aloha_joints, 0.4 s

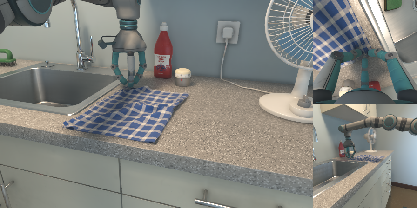R joints -6 62 1 31 0 86 -22, 785 17 942, 0 1 -100, 88 47 0, 23, tips 0 -22 178, 18 11 178, -18 10 178. Camera 11 -316 1202, 88 26 -39, 29 -96 1
[-0.109, 1.080, 0.018, 0.546, 0.005, 1.494, -0.378, 0.12, 0.000, -0.022, 0.178, 0.018, 0.011, 0.178, -0.018, 0.010, 0.178]

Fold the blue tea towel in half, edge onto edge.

[-0.108, 1.082, 0.024, 0.550, 0.005, 1.483, -0.379, 0.14, 0.000, -0.022, 0.179, 0.020, 0.012, 0.179, -0.019, 0.011, 0.178]
